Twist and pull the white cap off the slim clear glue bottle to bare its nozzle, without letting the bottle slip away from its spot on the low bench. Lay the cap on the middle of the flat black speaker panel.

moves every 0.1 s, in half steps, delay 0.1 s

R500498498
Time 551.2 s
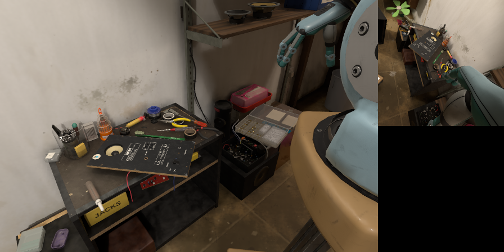C536 R568559392500600500400500509096t515488623i521606624m504606625r487607622l472604602e542438357

Rm500498500
Ri498500500m500481499r500489501l500498501
Ri496500500m500456485r500458494l502476507
Ri495500500m502444462r502436467l506446496
R502498498m502458456r503448447l507438468
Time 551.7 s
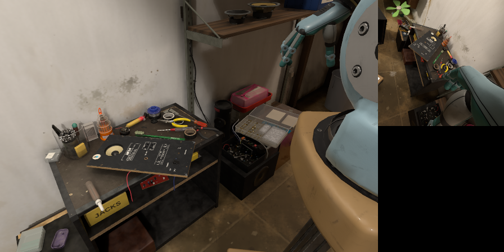C536 R568559392500600500400500510081t515488623i518606624m504562610r488564615l474578609e542438357

Ri498500500m502481468r502475456l504461454
Rl502488462
Rm500499494
Ri499500500m500500495r500501495l501501494
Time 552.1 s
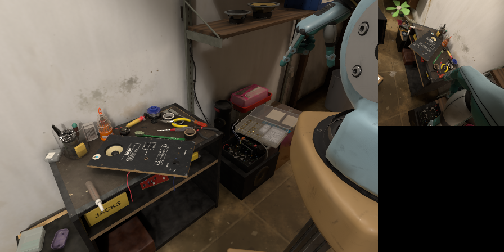C536 R568559392500600500400500510072t515488623i516605624m506543578r490539571l479539562e542438357

R496498498500498500500t500502501i500498501l500500498
R492500494500494500500t500507502i500493502m500500497r500501496l500500498
R477504487500492500500t500501500i500499500m500500499l500499500
R463508480500488500500t500502501i500497501
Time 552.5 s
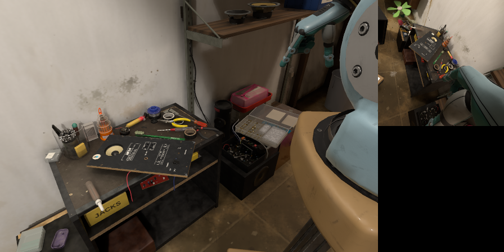C536 R567559392500600500400500507065t515492624i515600625m506543574r490540566l479539559e541438357

R440514470500486500500t500506502i500493502r500500499l501500500
R419518459500484500500t500503501i500497501m500500501r501500500
R397524450500484500500t500504500i500497500r501500500
R380528443500482500500t500507501i500494501m500500499r500500499l500500499
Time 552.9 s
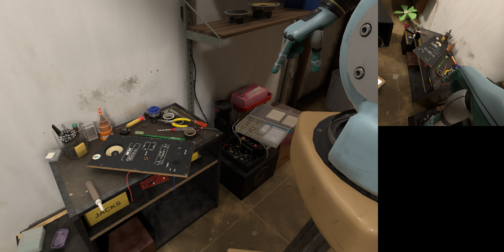C536 R556562387500600499400500500060t515495625i515596627m506543574r491540566l479539559e536437355

R372532440502480500500t500498500i500504499m501500500r499500500l500500501
R368534436500480500500t500500499i500504498l500500501
R368534436500480502500t500500499m500500501r500500501l500500501
R368534434500478502500
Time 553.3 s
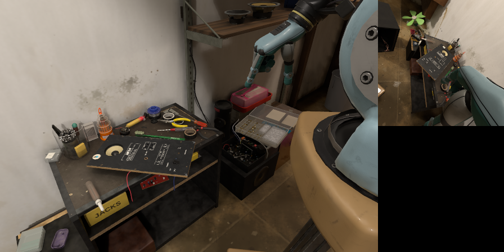C536 R536567378500600500401500490057t515497625i515596626m507543574r490540566l479539560e527435351

R366534434500478502500t500504500i500497500
R362536434500476500500t500504500i500495500
R360536434500478500500t500504500
R362536432500476500500t500504500i500496500e435508480
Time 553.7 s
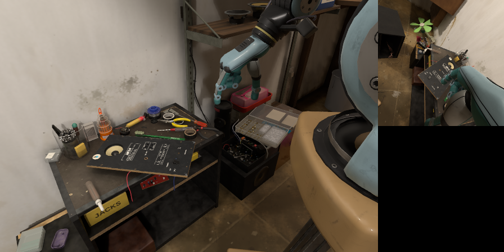C536 R515573369500600500403500478051t515502625i516592626m506543574r490540566l479539560e517435348

R362534430500476500500t500504500i500496500e433510480
R364534430500476502500t500504500i500495500
R362534430500478502500t500504500
R364532430500478502500t500503500i500496500
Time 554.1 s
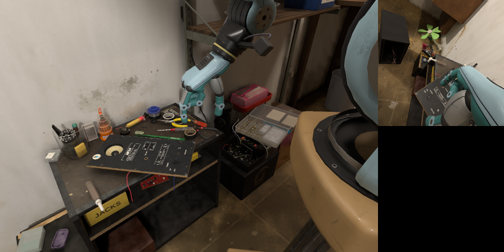C536 R496578360500600500406500467044t515506625i516587626m506543574r490540566l479539560e509436346

R366530434500478500500t500503500i500495500
R366530436502478500500t500503500
R366532436500478502500t500503500i500496500
R366534436500478502500t500503500i500496500
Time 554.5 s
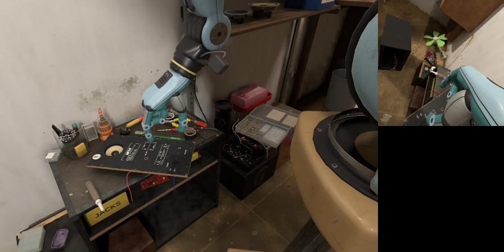C536 R476583350501600500410501456038t515509625i516582626m506543574r490540566l479539560e497439342

R368540436500480502500t499503500i499495500
R368548438500482502500t500503500
R374560442500482502500t500503500i500496500
R383576447502484502500t500504500i500497500
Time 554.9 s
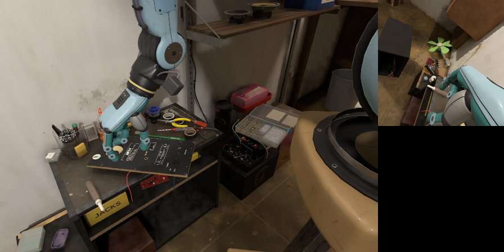C536 R453591340500600499416500446032t515513625i515577626m506543574r490540566l479539560e482447337

R403590456502484502500t500504500i500496500
R424600467502486502500t500504500
R451598477500488502500t500504500
R471588486i500496499
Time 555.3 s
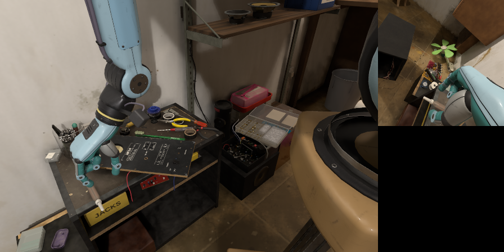C536 R439606334500600500421500439026t515518625i515574626m506543574r490540566l479539560e469461337

R486570493t500510498i501489498m500500498r500500498l500500498
R494550496t500502500i500499500m500501500r500500499l501500500
R500530496i500503501m500500501r499500500l501500500
Rm500500501r500500501l500500501
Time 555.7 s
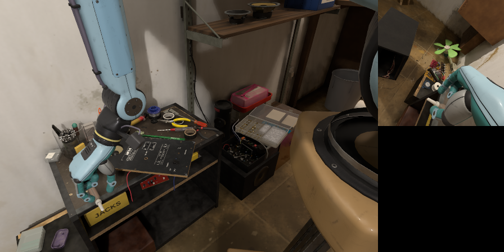C536 R437615333500600500421500438020t515522624i515570625m506544574r490540565l479539559e465470340

hold
hold
R500498500
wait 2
R502500500
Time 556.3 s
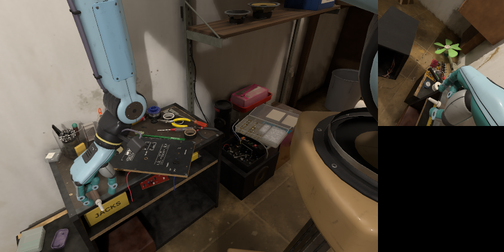C536 R437616333500600500421500438022t515521625i515573626m506544574r490540566l479539560e464471340

R500502500t500501500i500499500
R498510500
R496516498t500502500
R492526498t500503499i500497499
R490536501t500507499i500493499m500500499r500500499l500500499
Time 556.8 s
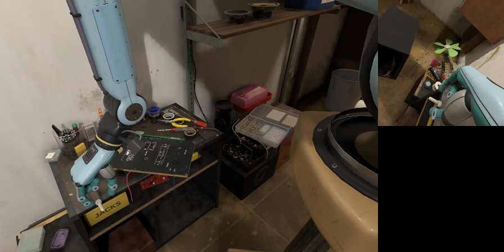C536 R437618333500600500421500438020t515522625i515572626m506543574r490540566l479539560e463473340

R490540503t500502500i500498500m500501500r499500500l501500500
R492540500m500500501r499500500
R494530500t500504499i500496499m500500499r500500499l500500499
R494522498t500501500i499498500m500500501r501500500l500501500
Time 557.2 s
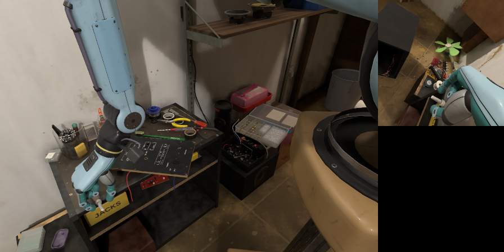C536 R435624333500600500422500438016t515525624i516569625m506544574r490540566l479539560e461479342

R496512498l500500501
R498506498t500502500i500498500m499500500l501500500
Rt500500501i500499500m499500500l501500500
Rt500501500i500498500m500500499
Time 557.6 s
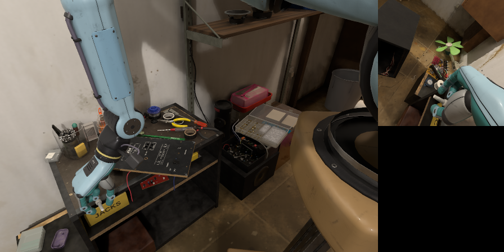C536 R435627333500600500421500438012t515528624i515566625m506544574r491540566l479539560e460481342

Rt500505499i500494499r499500499l500500499
Rt500502500i500499500m501500500r499500500l499500500
Rt500504500i500497500m500500501
Ri500497501l500500501
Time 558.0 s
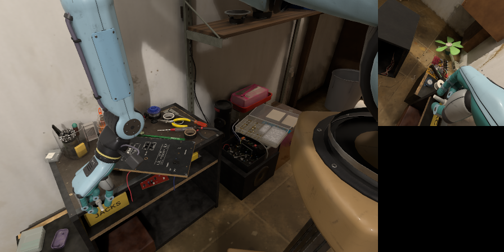C536 R435627333500600500421500438008t515531624i515563625m507543574r490540565l478539559e460481342

Rt500504500
Rt500504500i501495500
Rt500504500i501494500
Rt500504500i501494500
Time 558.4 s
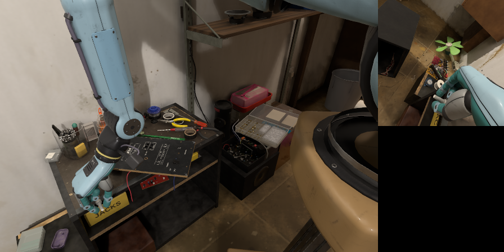C536 R435627333500600500421500438001t515535624i516558626m506543574r490540566l479539560e460481342

Rt500504500i501494500
Rt500502500i500496499
Rt500506498i501493497m500500498r500501499l500500499
Rt501510496i502489495m500500497r500500497l501500497
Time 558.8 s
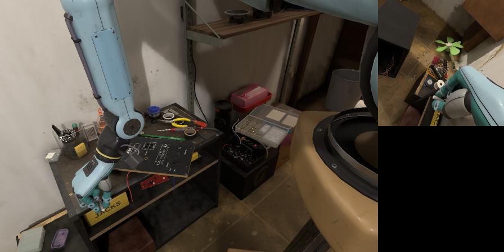C536 R435627333500600500421500438000t515535625i516553626m506544574r490540566l478539560e460481342

Rt502514495m500500497
Rt502517495i502489496m500500497r500500497
Rt501514496i501487496m500500497r500500497l501500497
Ri502485495m500500497
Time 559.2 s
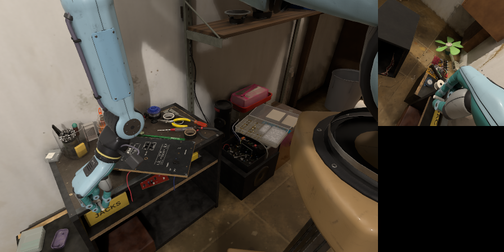C536 R435627333500600500421500438000t515538624i516555627m506544570r490540562l479539556e460481342

Rm500500497r500500497
Rt502512496m500500497r500501497l500500498
hold
Ri501486495m500500497r500501498l500501498
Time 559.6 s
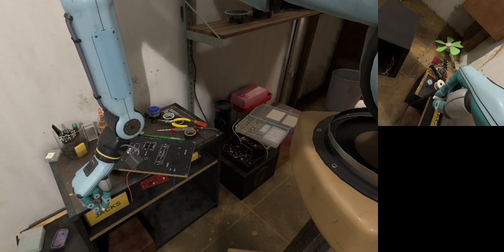C536 R435627333500600500421500438000t515537624i517554626m506544566r490540559l479539554e460481342

hold
R502494500t503513496m500501497r500501498l500501498
hold
hold
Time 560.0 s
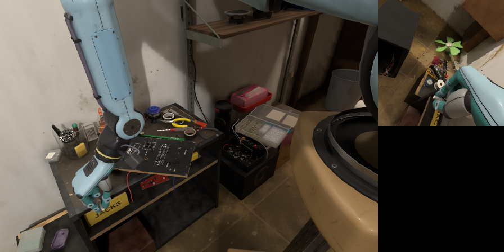C536 R435627333500600500421500438000t515537624i516554626m506544564r490541557l478540552e460481342

Rr500502499l500501499
hold
hold
R500498500495500488500
R498500500489500479500
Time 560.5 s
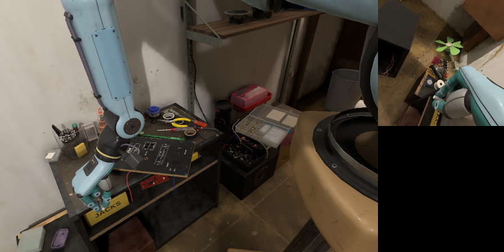C536 R435626333500600499421500438000t515537625i516554626m506545563r490543556l478542551e460481342

R494500500486498467500
R494502502485498459500
R492502502487496455500
R492502502491494452500
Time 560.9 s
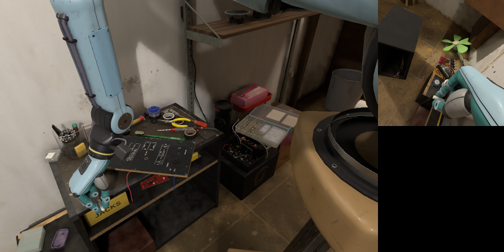C536 R434627333519598492423510437000t515537625i516554626m506545563r490543556l478542551e457483337

R494502498503492454500
R496500492516490459500
R499496488530490474500
R503494484540492492500
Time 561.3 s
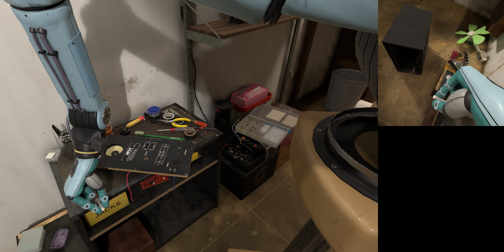C536 R434627333540592497430529434000t515537625i516554626m506545563r490543556l478542551e449485323

R509492481544496505500
R513490481543498513500e517442485
R515492483535498516500e527448516
R515492485527498514500e530460536
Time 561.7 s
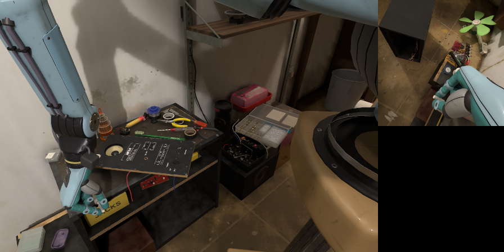C536 R435626331536592518430539441000t515537625i516554626m506545563r490543556l478542551e450478318

R513494489e524476533
Re513486519
hold
R502496500502500500500
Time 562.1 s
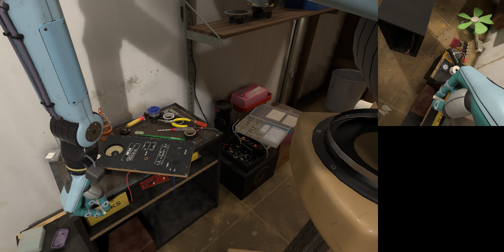C536 R437626330532591524429540443000t516537625i516554626m506545563r490543556l478542551e453475322

hold
hold
R504496496
R508492492
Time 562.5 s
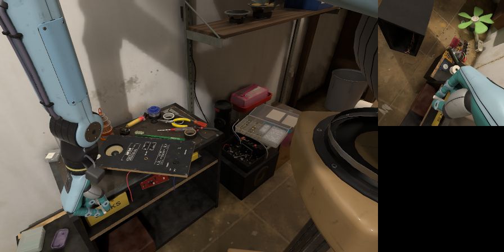C536 R437626330533591525429541443000t516537625i516554626m506545563r490543556l478542551e453475322

R511480487498500502500
R515464487496500504500
R513444491494500506500
R512426497493500510500
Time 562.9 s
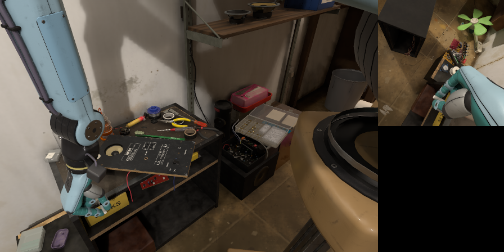C536 R438622328531592523428539442000t516537625i516554626m506545563r490543556l478542551e455471322

R511412517491500513500
R515410541487502517500
R525428577485502519500
R535452608485502519500
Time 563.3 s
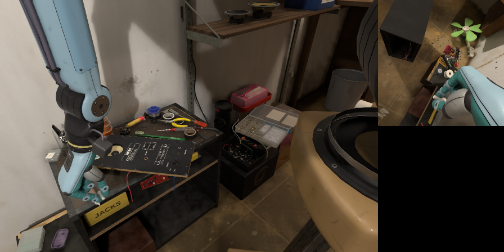C536 R440609333524595518425530441000t516537625i516554626m506545563r490543556l478542551e463460326

R542474630485500519500
R547488641485500519500
R547492643485500521500
R545496642485500521500e558534605
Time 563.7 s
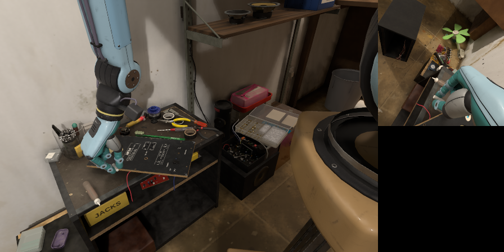C536 R446606353514598510423517439000t516537625i516554626m506545563r490543556l478542551e472461340

R542502630485500519500
R537514616487500517500
R530530590487500515500
R522542565489500515500
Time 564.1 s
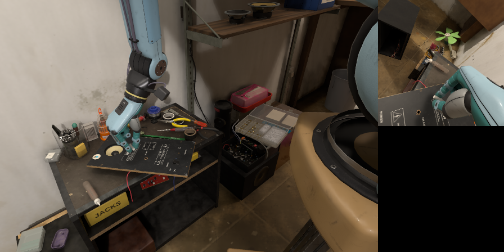C536 R450608369505600504422507438000t516537625i516554626m506545563r490543556l478542551e478466351

R514546537
R509542517
R502532504
R502522502
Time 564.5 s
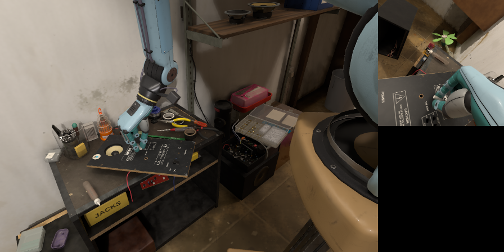C536 R452615376500600500421500438000t516537625i516554626m506545563r490543556l478542551e480476361

R500512500
R500508500
hold
R500500498
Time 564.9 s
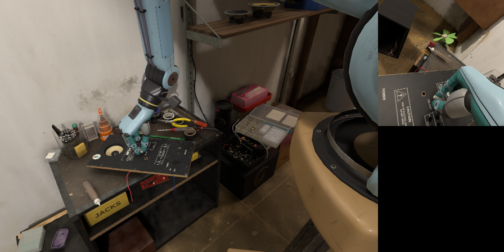C536 R452617376500600500421500438000t516537625i516554626m506545563r490543556l478542551e480478362

hold
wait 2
Rt501510497i502490496
Rt500503499i500496499
Rt500499500i500501500
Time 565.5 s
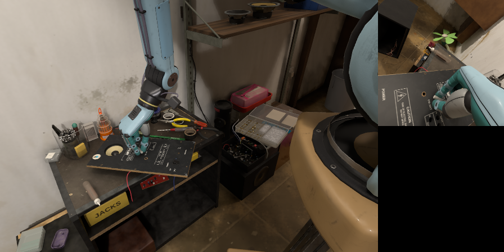C536 R452617376500600500421500438000t516537625i516554626m506545563r490543556l478542551e480478362

hold
Rt500499500i500500499
Ri500502500
Rt500499499i499506500
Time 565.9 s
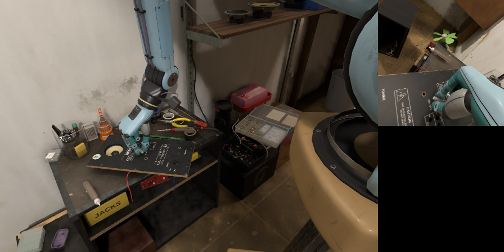C536 R452617376500600500421500438000t515534625i516553626m506545563r490543556l478542551e480478362

Rt501495499i499512499m500499503r500498502l500499502
Rt500492499i497520499m500499507r500499504l500499503
Rt500494500i498515499m500499507r500497505l501498506
Rt499498500i499505499m500500503r500499506l500500504
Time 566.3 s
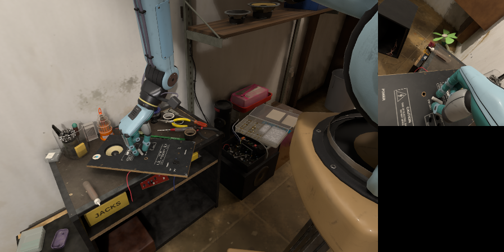C536 R452617376500600500421500438012t515528624i515566626m506543568r490542558l478541553e480478362

Rt500502500i501496500m500500502l500500502
Ri501494500m500500502r500500504l500500502
Rm500501503
Rm500500502r500500502
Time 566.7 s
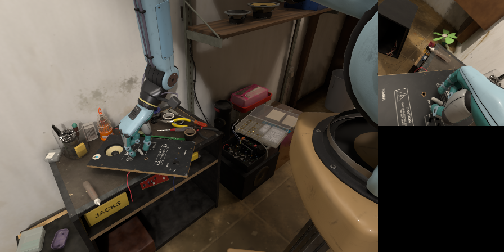C536 R452617376500600500421500438012t515528624i515567626m506543570r490540564l478540556e480478362

Rm500500502l500500502
Rt500499500i500501500m500500502
Rl501500501
R500494500t500498500l501499501
R500490500t500497500i500503499
R500484500t500498500i500501499
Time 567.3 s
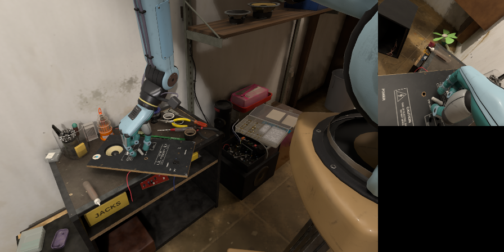C536 R452617376500600500421500438013t515527624i515566626m506544574r490540566l479539559e480478362

R502472500t500496500i500504500
R502456500t500498500
R506436498t500495500i499506500
R512418497t500498500i499502500
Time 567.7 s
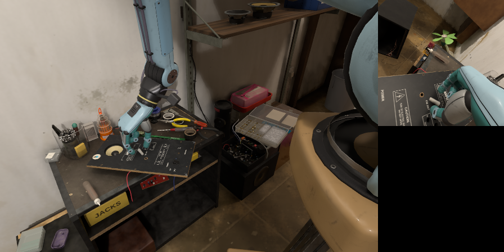C536 R452613376500600500421500438018t515524624i516570625m506544574r490540566l479539560e481473360

R524402497t500495500i499504500e528418470
R532394496t500498500i500501500e538412466
R544398493t500495500i500505500
R550408493t500499500i500501500
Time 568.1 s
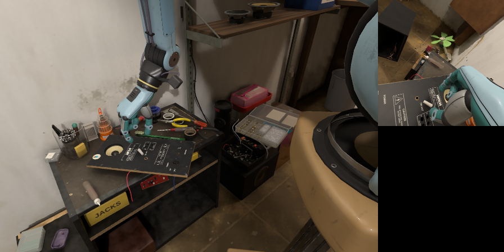C536 R455599376500600500421500438024t515520624i515574625m506544574r490540566l479539560e486461355

R550424495t500496500i500504500
R544438495t500498500i500501500
R534454496t500495500i500505500
R524468497t500493500i500507500
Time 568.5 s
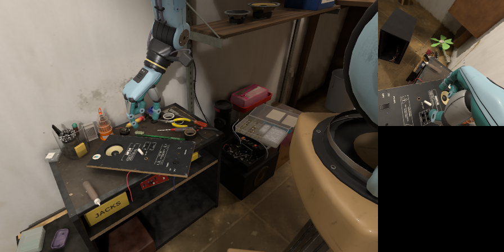C536 R462588375500600500421500438029t515517624i515577625m506544574r490540566l479539560e491452351

Rt500490500i500510500
Rt500489500i500511500
Rt500488500i500511500
Rt500488500i500511500
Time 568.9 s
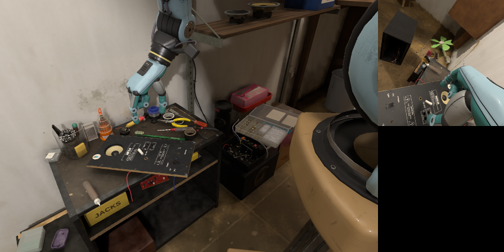C536 R464585375500600500421500438046t514506624i515589625m506544574r490540566l479539560e492450350

Rt500489500i500511500
Rt501489499i501510499
Rt501492499i501507499
Ri500504499
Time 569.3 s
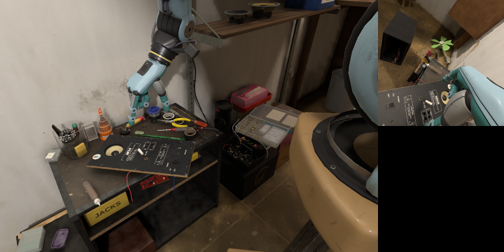C536 R464585375500600500421500438067t515491624i515603625m506544574r490540566l479539560e492450350

hold
hold
hold
hold
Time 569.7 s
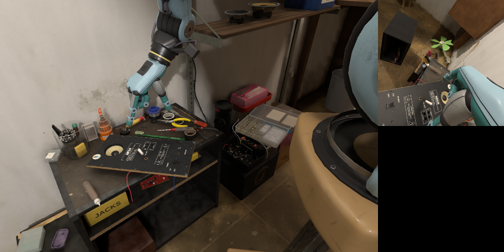C536 R464585375500600500421500438072t515488623i515605624m506544574r490540566l479539560e492450350

hold
hold
hold
hold
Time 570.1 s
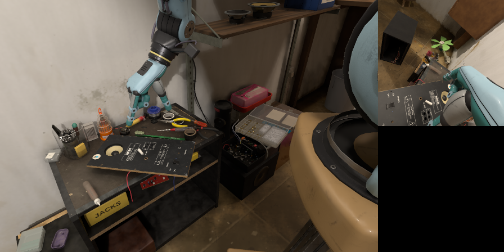C536 R464585375500600500421500438072t515488623i515606624m506544574r490540566l479539560e492450350

hold
hold
hold
hold
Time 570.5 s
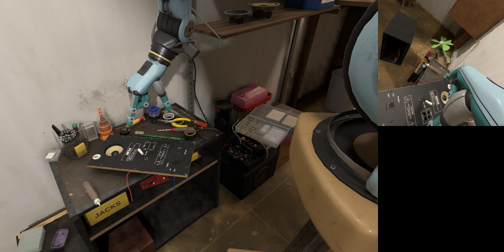C536 R464585375500600500421500438072t515488623i515606624m506544574r490540566l479539560e492450350

done
